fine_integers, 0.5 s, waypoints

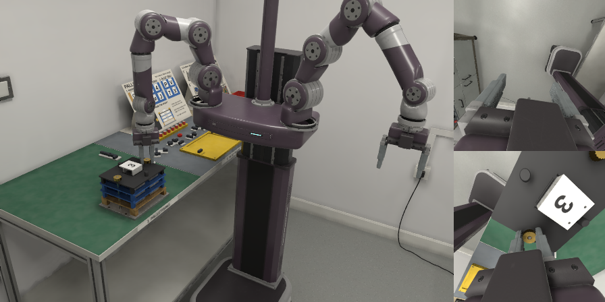R 245 -331 142, 0 0 -100, 71 -71 0, 27. L 173 528 324, 0 0 -100, 0 -100 0, 94. Base. Camera 1266 546 817, -80 -42 -43, -48 88 4
24461,-33147,14210,29013,12018,36,2675,17311,52829,32377,31405,0,-7,9400,0,0,0

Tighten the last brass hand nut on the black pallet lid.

24469,-33102,14171,31439,-57,122,0,17329,52848,32366,31400,0,-6,9400,17,0,0
